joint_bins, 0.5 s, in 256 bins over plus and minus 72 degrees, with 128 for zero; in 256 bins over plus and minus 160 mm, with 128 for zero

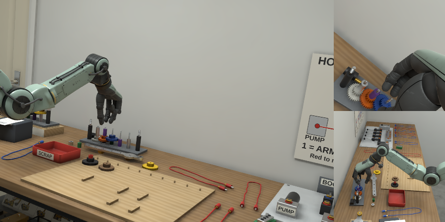R joints 10 41 77 10 -82 -14, 809 -68 118, 1 0 -100, 99 12 1, 30, tips 19 32 149, 31 80 150, 8 81 150, -13 48 80. Torso joints 641. Base. Camera -389 -1023 439, 86 48 -17, 50 -86 12

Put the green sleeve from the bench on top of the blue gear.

122 106 156 124 123 133 66 128 128 128 128 128 128 128 128 128 128 128 128 128 128 128 128
